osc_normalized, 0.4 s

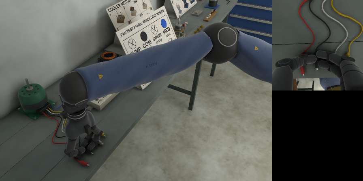R 997 18 3, 0 0 -100, -36 -93 0, 1, tips 0 -14 158, 15 5 159, -15 13 160. Base. Camera 654 476 725, 23 -74 -63, -96 -29 -1

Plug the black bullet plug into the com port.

[0.003, 0.000, 0.028, 0.000, 0.000, 0.000, 1.00, 0.000, 0.000, 0.000, 0.000, -0.007, -0.004, 0.000, -0.007, 0.000, 0.000, 0.000, 0.000]
